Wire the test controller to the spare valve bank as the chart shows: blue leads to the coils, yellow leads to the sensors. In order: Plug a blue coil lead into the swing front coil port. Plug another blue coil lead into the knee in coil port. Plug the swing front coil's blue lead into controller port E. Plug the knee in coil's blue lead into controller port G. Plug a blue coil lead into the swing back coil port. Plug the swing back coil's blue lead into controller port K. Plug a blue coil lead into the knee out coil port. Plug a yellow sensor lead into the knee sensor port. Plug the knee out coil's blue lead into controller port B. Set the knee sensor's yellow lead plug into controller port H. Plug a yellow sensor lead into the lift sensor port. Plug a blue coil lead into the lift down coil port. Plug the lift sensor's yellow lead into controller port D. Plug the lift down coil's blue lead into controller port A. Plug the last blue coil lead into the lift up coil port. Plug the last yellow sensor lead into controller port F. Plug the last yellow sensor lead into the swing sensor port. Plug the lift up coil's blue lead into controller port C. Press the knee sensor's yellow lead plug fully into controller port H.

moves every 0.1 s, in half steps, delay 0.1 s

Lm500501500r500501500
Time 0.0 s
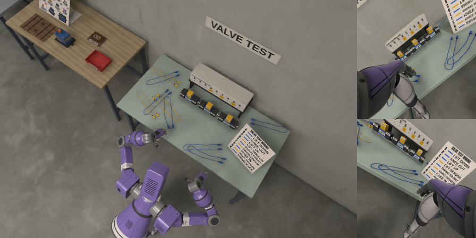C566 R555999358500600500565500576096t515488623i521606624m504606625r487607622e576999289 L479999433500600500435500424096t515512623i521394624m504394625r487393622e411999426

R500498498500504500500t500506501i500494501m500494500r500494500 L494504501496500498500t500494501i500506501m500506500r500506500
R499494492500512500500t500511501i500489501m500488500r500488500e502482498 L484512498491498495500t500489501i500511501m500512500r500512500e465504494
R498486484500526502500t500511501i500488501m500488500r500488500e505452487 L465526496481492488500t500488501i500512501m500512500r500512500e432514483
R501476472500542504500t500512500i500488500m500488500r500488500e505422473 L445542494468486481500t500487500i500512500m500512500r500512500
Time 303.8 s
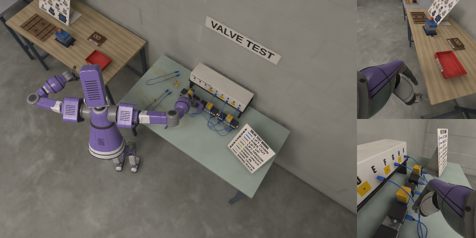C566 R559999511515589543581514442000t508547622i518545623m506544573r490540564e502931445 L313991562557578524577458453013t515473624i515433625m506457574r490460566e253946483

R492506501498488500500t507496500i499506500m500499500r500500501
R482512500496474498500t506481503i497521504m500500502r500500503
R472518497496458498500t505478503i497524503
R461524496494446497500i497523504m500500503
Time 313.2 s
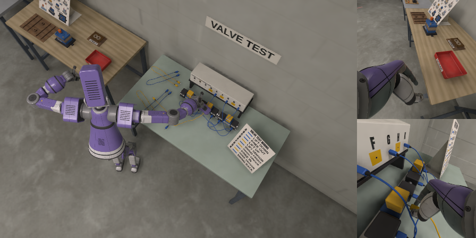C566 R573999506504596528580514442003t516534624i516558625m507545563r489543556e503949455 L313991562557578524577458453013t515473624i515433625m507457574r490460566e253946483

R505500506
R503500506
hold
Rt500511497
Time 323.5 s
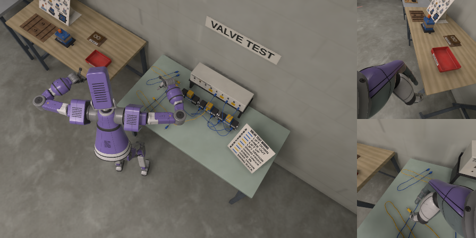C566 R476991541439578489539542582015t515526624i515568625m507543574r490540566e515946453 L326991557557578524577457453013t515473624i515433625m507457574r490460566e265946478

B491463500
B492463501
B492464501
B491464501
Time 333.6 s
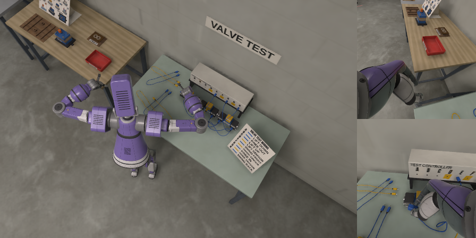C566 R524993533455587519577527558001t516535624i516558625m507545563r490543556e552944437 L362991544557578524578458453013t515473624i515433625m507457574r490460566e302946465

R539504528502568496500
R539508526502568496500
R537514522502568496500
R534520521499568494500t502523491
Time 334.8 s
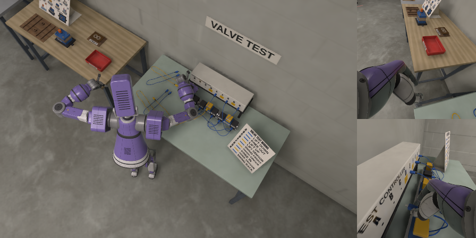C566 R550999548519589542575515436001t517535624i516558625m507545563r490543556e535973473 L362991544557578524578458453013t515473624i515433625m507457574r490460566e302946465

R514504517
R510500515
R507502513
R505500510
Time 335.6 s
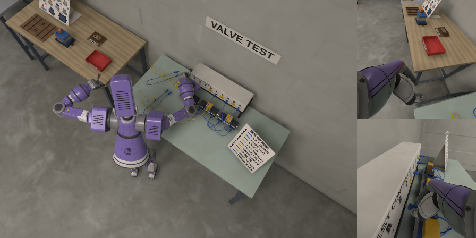C566 R554999553520589541573514433001t517535624i516558625m507545563r490543556e532972478 L362991544557578524578458453013t515473624i515433625m507457574r490460566e302946465

hold
hold
R502500502500492500500
R504500504498484500500
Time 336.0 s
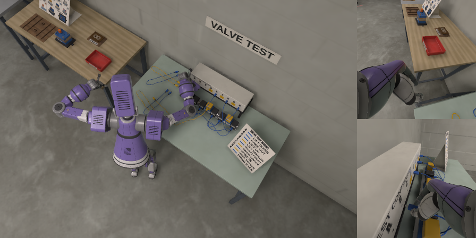C566 R554999553520589541573514433001t516535624i516558625m507545563r490543556e532972478 L362991544557578524578458453013t515473624i515433625m507457574r490460566e302946465

R505498506498486500500
R505498508498492502500
R505500508
R505500508
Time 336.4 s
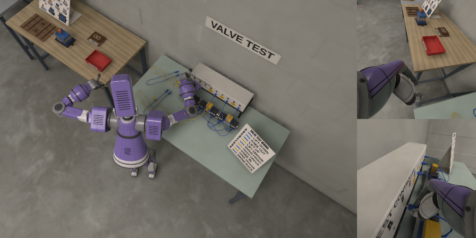C566 R555999554516589542579514440001t516535624i516558625m507545563r490543556e533972476 L362991544557578524578458453013t515473624i515433625m507457574r490460566e302946465

R505500506
R505500506
R505500506
R503498506
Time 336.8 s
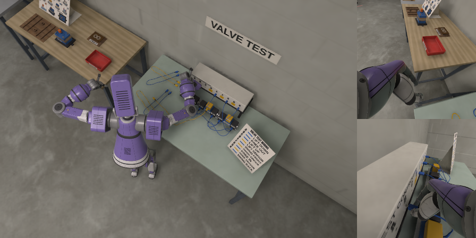C566 R556999555516590542579514440001t516535624i516558625m507545563r490543556e533971477 L362991544557578524578458453013t515473624i515433625m507457574r490460566e302946465

hold
hold
hold
R501500506500502500500t503527488i505473487
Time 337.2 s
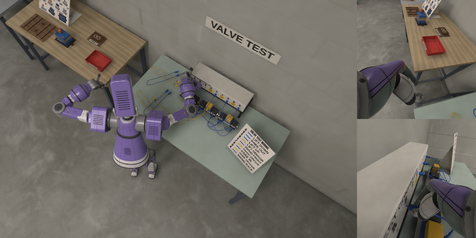C566 R556999556516590542579514440001t515535624i516558625m507545563r490543556e533971478 L362991544557578524578458453013t515473624i515433625m507457574r490460566e302946465

R501500508t503528487i505472486
R501500510502504500500
R501500512502506500500t503528488i505472486
R501500514
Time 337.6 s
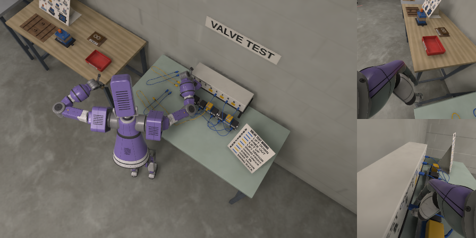C566 R556999556517590541577514438000t515537624i517559626m507545563r490543556e532971479 L361991544557578524578458453013t515473624i515433625m507457574r490460566e302946465

R504500516500504498500
R506500515
R506502515502500500500
R505502514t506525489
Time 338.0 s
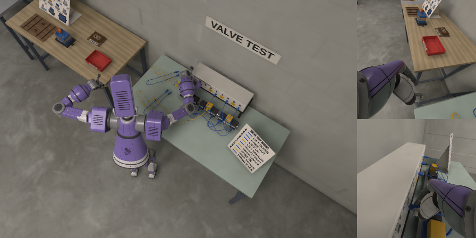C566 R557999558518590540575513435000t513538623i515560626m507545563r490543556e530971482 L361991544557578524578458453013t515473624i515433625m507457574r490460566e302946465

hold
hold
R501500506
R498500502t505519492i504477490
R500500500t501507498i501492498
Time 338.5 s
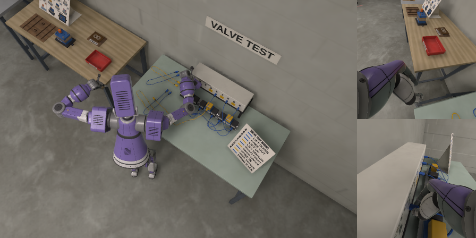C566 R557999558518590540575513436000t513538623i516560626m507545563r490543556e530971482 L361991544557578524578458453013t515473624i515433625m507457574r490460566e302946465

R500500500t499500500i499501500
R500496500t498499500
R496494496t500498500i499502500
R489482487502496500500t500498499i499502499
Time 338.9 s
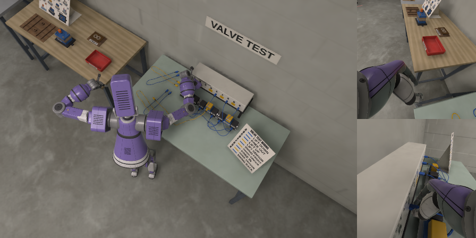C566 R557999558518589541576514436003t513536624i517562626m507545563r490543556e531971481 L362991544557578524578458453013t515473624i515433625m507457574r490460566e302946465

R477472476504490500500t500494500i498504499m500500502r500499502
R461474470506472499500t501492501i498506499m500499506r500499505
R444486466510454497500i499504500m500498507r500497506e545498427
R430500467510444497500t502496501i500501500m500497505r500498507e544494421
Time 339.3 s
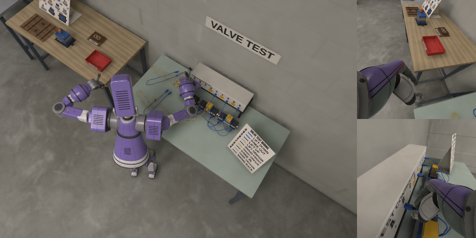C566 R552999554514588545581515444010t513531624i515567625m507544565r490542558e535971475 L361991544557578524578457453013t515473624i515433625m507457574r490460566e302946465

R420514470508444499500t501498500m500499504
R415524477504444500500r500500503
R411534479502446498500r500500502
R408538484500450498500m499501502
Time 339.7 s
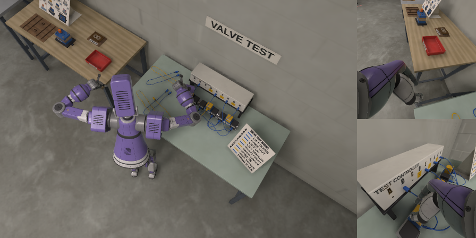C566 R535999548497585552597515481013t515527624i515568626m507542571r490540565e542971460 L362991544557578524578458453013t515473624i515433625m507457574r490460566e302946465

R402544484500452496500
R400544486500454496500m500501502e493516493
R394548489499456494500e488522501
R396544489499460494500
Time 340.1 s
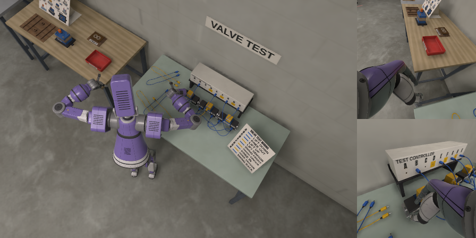C566 R515999544482586548598512516014t515526624i515568626m506543573r490540566e542973456 L362991544557578524578458453013t515473624i515433625m507457574r490460566e302946465

R398544489499460494500
R398548487499462492500
R396554487499464490500
R394554491499466490500e459546526
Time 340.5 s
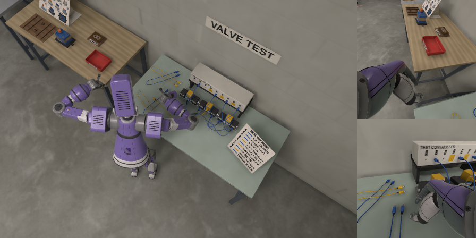C566 R493999541473587541590507543014t515526624i515568626m507543574r490540566e537981458 L362991544557578524578458453013t515473624i515433625m507457574r490460566e302946465

R399552495499470490500e455542529
R415546499499476492500e456538525
R436540499499482494500e463530516
R460532498500488496500
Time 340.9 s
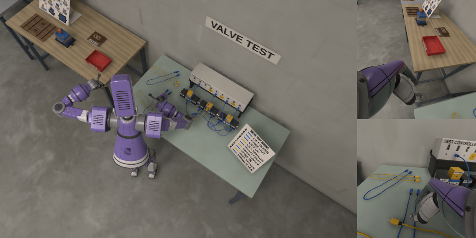C566 R472999540472589535579501562014t515526624i515568626m507543574r490540566e527990464 L361991544557578524578458453013t515473624i515433625m507457574r490460566e302946465

R478520500
R494510501
hold
R500500500
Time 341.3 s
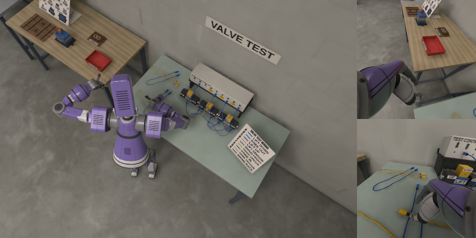C566 R466999539471590533575500566014t515526624i515568626m507543574r490540566e524994465 L362991544557578524578458453013t515473624i515433625m507457574r490460566e302946465

hold
R500500502
R495504507500498500500
R489512513
R482526524500498500500
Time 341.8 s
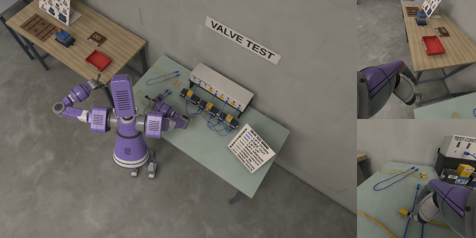C566 R465999540471590533575500566014t515526624i515568626m507543574r490540566e523994465 L362991544557578524578458453013t515473624i515433625m507457574r490460566e302946465

R477534529500498500500
R478538524500498500500
R485536514
R494528505
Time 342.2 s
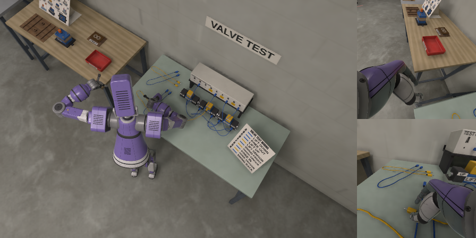C566 R461999545471590532574500567014t515526624i515568626m507543574r490540566e518997468 L361991544557578524578458453013t515473624i515433625m507457574r490460566e302946465

R500518502e498500502
hold
hold
hold
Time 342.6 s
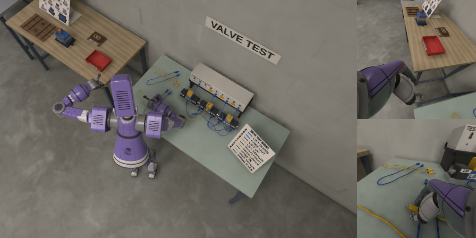C566 R461999546471590532574500567014t515526624i515568626m507543574r490540566e516998468 L362991544557578524578458453013t515473624i515433625m507457574r490460566e302946465

Rt500502500i500497500
Rt501509498i501490498m500500499r500500498
Rt501501500i500498500m500500501r501500500
Rt500499500r500500501
Rt500501501i500498501r500500501
hold
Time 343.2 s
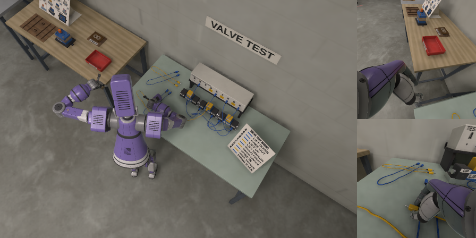C566 R461999546471590532574500567009t515530624i515564625m507543574r490540566e517998468 L362991544557578524578458453013t515473624i515433625m507457574r490460566e302946465

Rt500504500i500494500
Rt500505500i501494500
Rt500505500i501494500
Rt500504499i501495498
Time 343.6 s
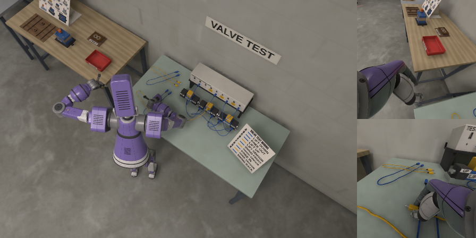C566 R461999546471590532574500567004t515532624i516559626m507543575r490540566e517998468 L362991544557578524578458453013t515473624i515433625m506457574r490460566e302946465

R500500500500498500500t501512496i502487495m500500497r500500498
Rt502520492i503480491r500500497
Rt502523491i503479490m500500497r500500497
R500498500t502523491i504477490m500500497r500500497
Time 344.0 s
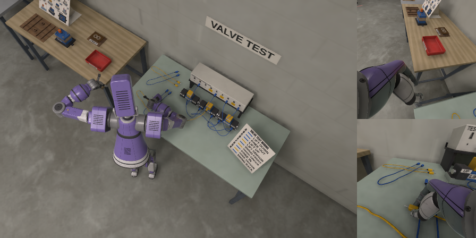C566 R461999546470590532573500568002t515534624i516557625m507543572r490540564e517997468 L362991544557578524578458453013t515473624i515433625m507457574r490460566e302946465

R500492500m500500497r500500497
R500482500t507521492m500500497r500500497
R502472500t511520493m500500497r500500497
R502464498
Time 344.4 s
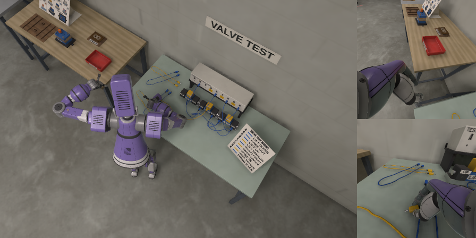C566 R461999546470590532574500568000t510536623i520557626m507543569r490540561e517997468 L362991544557578524578458453013t515473624i515433625m507457574r490460566e302946465

R502458496t511521492m500500497r500501497
R502454496
R504458496m500500497
R504470496m500501498r500501499e509488507
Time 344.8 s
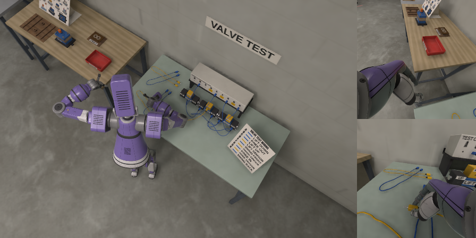C566 R461999545470590532574500568001t516534624i519557626m507544565r490541557e519995469 L362991544557578524578458453013t515473624i515433625m507457574r490460566e302946465

R502482498e507490507
R500492500
Rm500501499r500501499
hold
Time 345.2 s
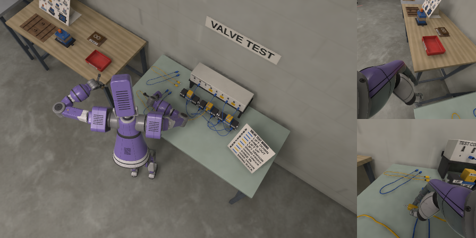C566 R462999544470590532574500568001t518534624i519557626m507544563r490542556e520993470 L362991544557578524578458453013t515473624i515433625m507457574r490460566e302946465

hold
R506486497500502500500
R515470494500504500500
R541452484500512500500
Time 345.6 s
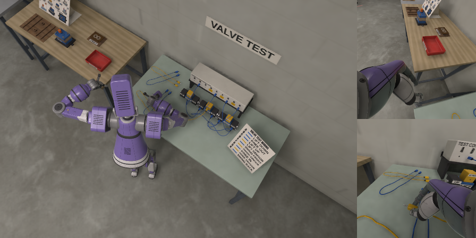C566 R463999544471590532574500567002t518534624i519557626m507545563r490543555e521993470 L362991544557578524578458453013t515473624i515433625m507457574r490460566e302946465

R566440473498518502500
R587438467498524502500e555458470
R601442463498526502500e560450461
R605444463498528502500e560446457
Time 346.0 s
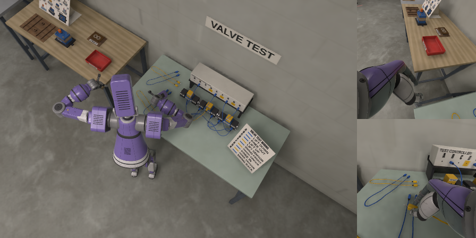C566 R477999539474590536583501556002t518534624i519557626m507545563r490543555e529988466 L362991544557578524578458453013t515473624i515433625m507457574r490460566e302946465

R604446461496530502500e557442454
R608450460498532502500e557432446
R612458458498530502500
R614466458498530502500
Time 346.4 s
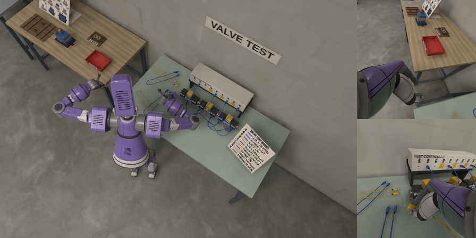C566 R500999531480590540593504537002t518534624i519557626m507545563r490543555e541975456 L361991544557578524578458453013t515473624i515433625m507457574r490460566e302946465

R614468458498532502500
R610472460498532502500
R611474462498532502500
R614478460498532502500
